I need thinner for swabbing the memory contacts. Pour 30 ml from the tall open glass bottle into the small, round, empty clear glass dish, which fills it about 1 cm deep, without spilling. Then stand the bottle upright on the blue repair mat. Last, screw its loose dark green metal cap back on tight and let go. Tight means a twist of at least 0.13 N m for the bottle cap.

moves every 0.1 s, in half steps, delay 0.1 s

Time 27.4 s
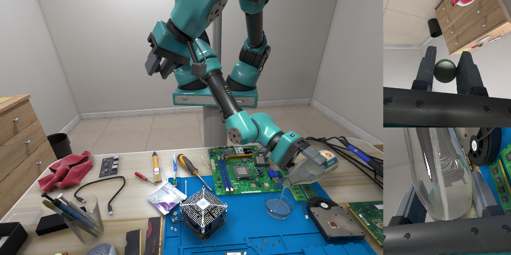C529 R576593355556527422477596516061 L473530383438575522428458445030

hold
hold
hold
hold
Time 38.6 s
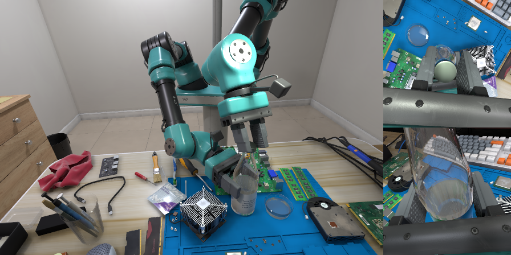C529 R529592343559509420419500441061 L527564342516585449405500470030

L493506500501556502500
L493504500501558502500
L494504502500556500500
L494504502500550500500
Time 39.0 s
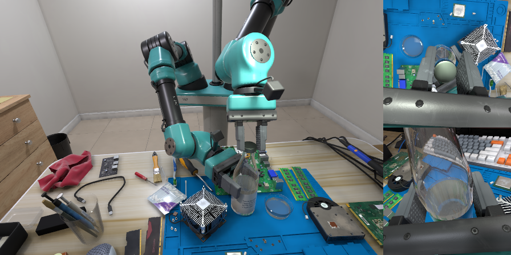C529 R529592343559509420419500441061 L526564342494585447401500512030

L494506502502546499500
L495506504502544499500
L497506502502542499500
L498506504502542499500
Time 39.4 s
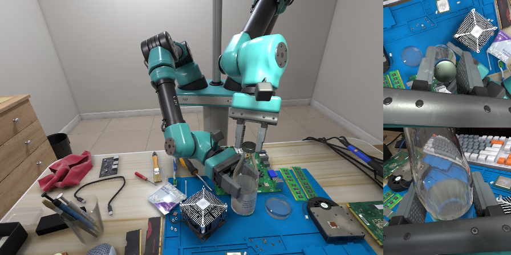C529 R529592343559509420419499441061 L525564342476585452410500544030

L496506505502544499500
L496506505500546500500
L496506505502550499500
L496506505502554499500
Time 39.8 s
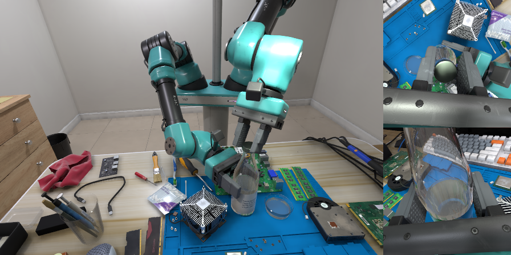C529 R529592343559510420420499441061 L524564343463585462429501571030

L496506505501556502500
L497506507501556502500
L499506508502556499500
L499506508502554499500
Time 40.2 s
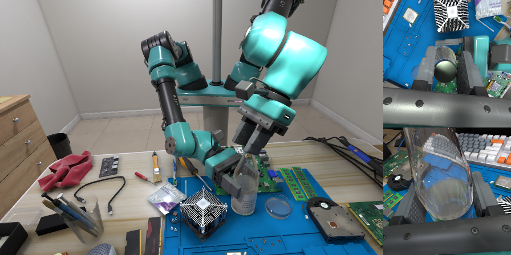C529 R529592343559510420420499441061 L523564344450585480463500593030

L499506506500546500500
L501506504500532500500
L502506503502520499500
hold
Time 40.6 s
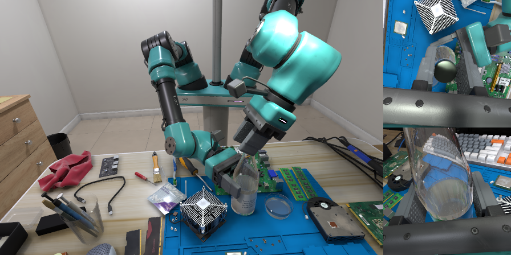C529 R529592343559510420419500441061 L522564345447585495492501600030

hold
L502504499500500500515
L502504499500500500511
hold
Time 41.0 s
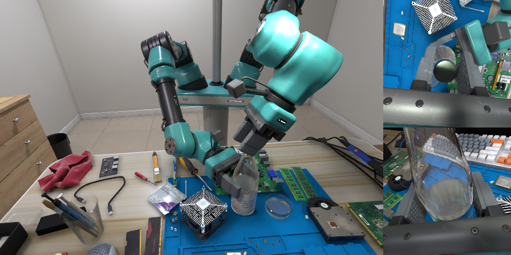C529 R529592343559510420419500441061 L523564345447585496494501600036

hold
L500500500
L502500499502490499500
L500500497502478499500
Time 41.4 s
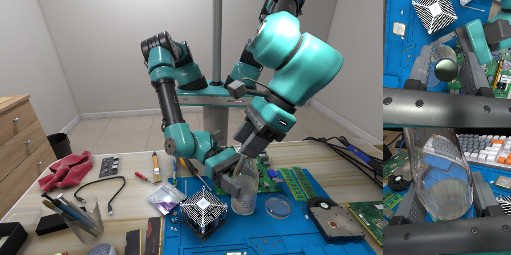C529 R529592343559509420419500441061 L523564345447585496493500600041

L501500494500458500500
L501500492500438500500
L503498493500434500500
L504498495500438500500
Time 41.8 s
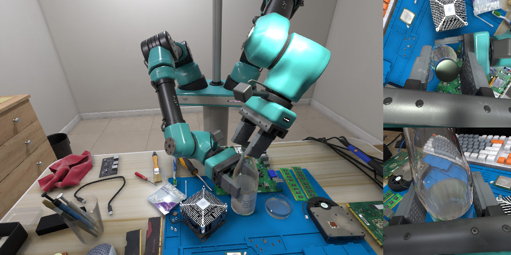C529 R529592343559509420419500441061 L523565344452585479459500591041

L505500494499442498500
L504500495499448498500
L502500496498454501500
L505500496500456500500
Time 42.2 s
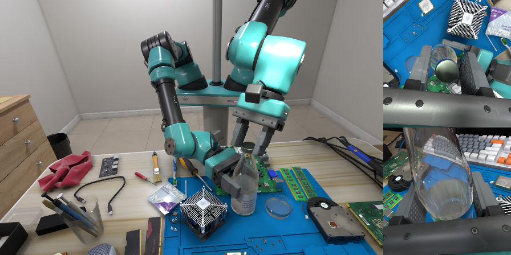C529 R529592343559509420419500441061 L524564343465585461426500567041

L505500496500456500500
L503498498500456500500
L503500498498456501500
L506500498498458501500
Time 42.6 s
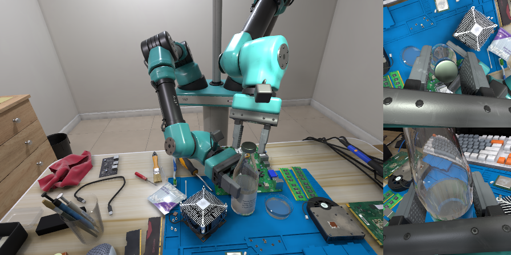C529 R529592343559509420419500441061 L525564342479585452408500540041

L506500498500452500500
L506500498500446500500
L507502500500440500500
L510500500500430500500
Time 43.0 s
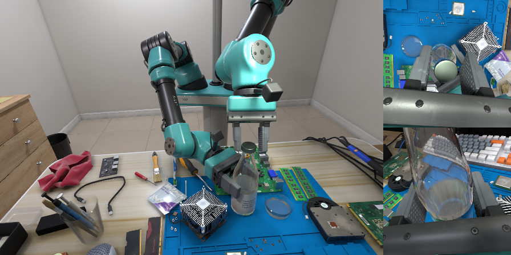C529 R529592343559509420419500441061 L526564342498585447400500504041

L510500500499422498500
L510500503499418498500
L508500504500418500500
L508500504500422500500
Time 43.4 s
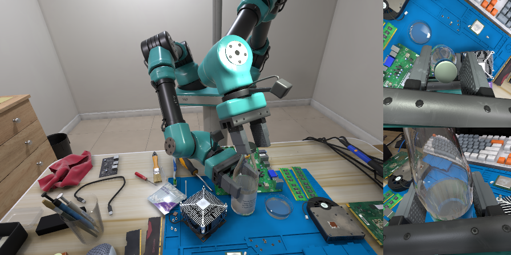C529 R529592343559509420419500441061 L528564342527585455414500448041

L505500506500430500500
L503502508502448499500
L504502505502468499460
L501502502500484500500
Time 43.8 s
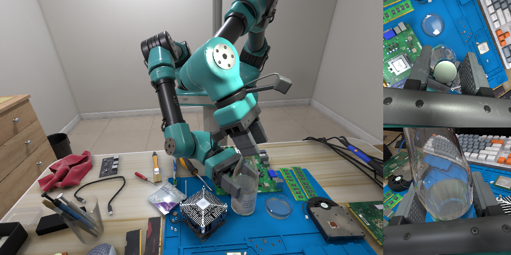C529 R529592343559509420419500441061 L530564344544585471445500416041

L500500500
hold
hold
hold
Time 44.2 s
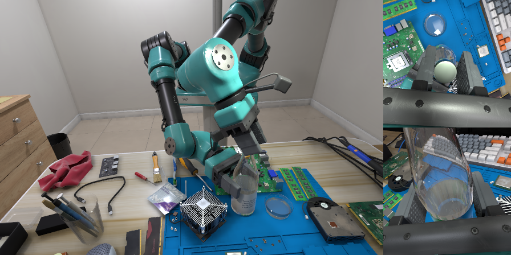C529 R529592343559509420419500441061 L530564344545585473449500414031

L499500498500508500500
L499500498500518500500
L498502497500532500500
L496502495500544500500
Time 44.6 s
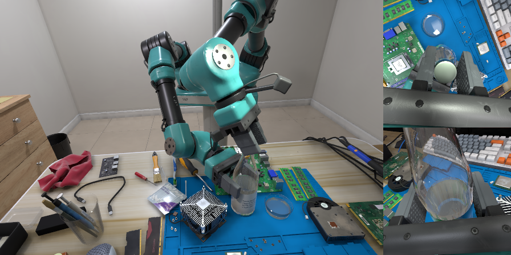C529 R529592343559509420419500441061 L529564343543585469441500419031

L496502495500550500500
L495502496500554500500
L495502496500556500500
L495502496500556500500
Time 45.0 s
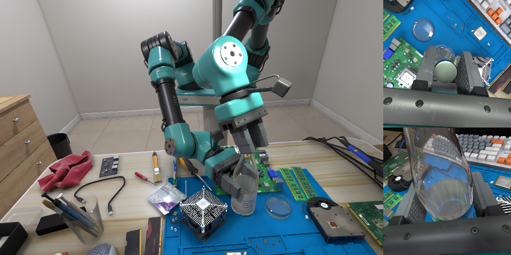C529 R529592343559509420419500441061 L528564342528585455415500447031

L493502497500554500500
L493502497500554500500
L494502499500556500500
L493502500500554500500
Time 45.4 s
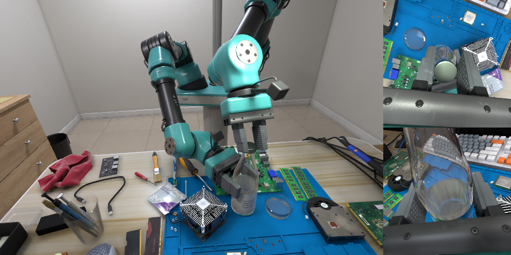C529 R529592343559509420419500441061 L527564342508585447401500486031

L493502500502554499500
L493502500502554499500
L494502502500550500500
L495502504500546500500
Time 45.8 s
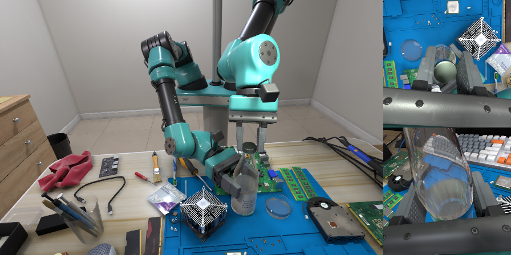C529 R529592343559510420420500441061 L525564342487585449403500525031

L497502502500542500500
L497502502502542499500
L497502502502542499500
L498502504502544499500
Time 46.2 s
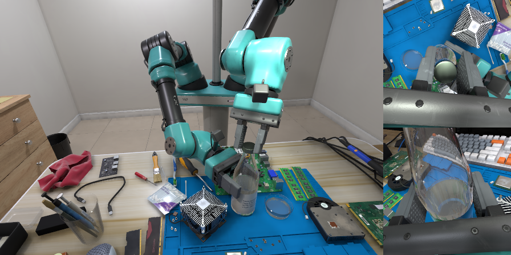C529 R529592343559510420420500441061 L524564342471585456417500555031

L498502504500548500500
L496502505500552500500
L496502505502554499500
L497502507502554499500
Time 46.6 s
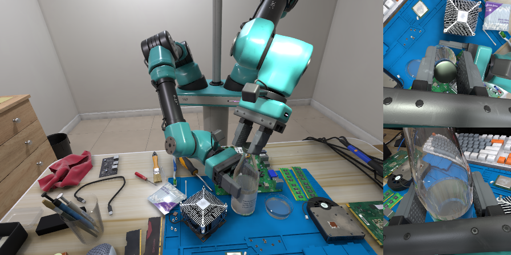C529 R529592343559510420419500441061 L523564343457585469441500581031

L499502506500552500500
L499502506500544500500
L501502504500534500500
L501502502500520500500
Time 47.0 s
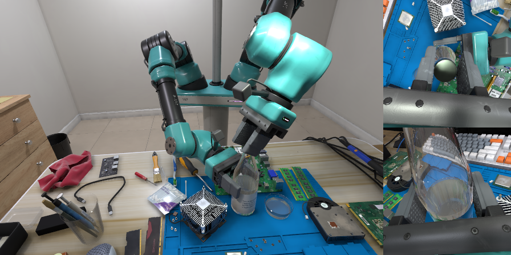C529 R529592343558510419419500442061 L523564344449585484471500596031

L500502500
hold
hold
L502502499500502497521
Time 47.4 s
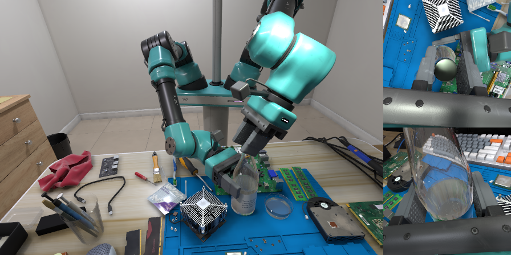C529 R529592343558510419419501442061 L523564345448584487476500597030

hold
L500500500500502500500
hold
R500500497499500498520
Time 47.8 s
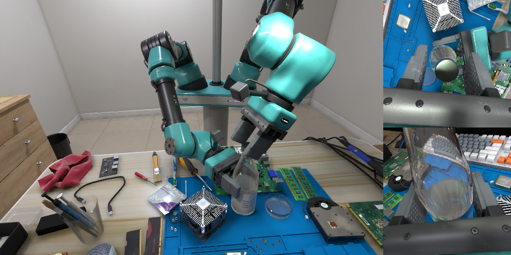C529 R529592343559510420419500441061 L523564345448585487477500597051

R500502497 L500492500
L501480502
R496498505 L504460516
R489494513 L510444535
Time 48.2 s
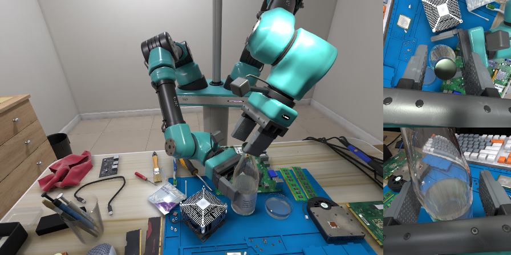C529 R529592343559509420419501441081 L523562345448585488477500597051

R480490527 L515446556
R469488542 L520464572
R461482552 L519482568
R461484552 L514496547
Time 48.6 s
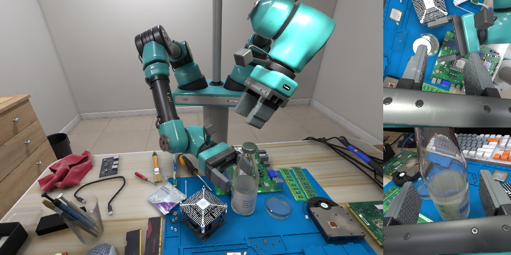C529 R524590350559509420419501441081 L527552358448585487477501597051

R467486543 L507502527
R479492530 L503500510
R490496517
hold
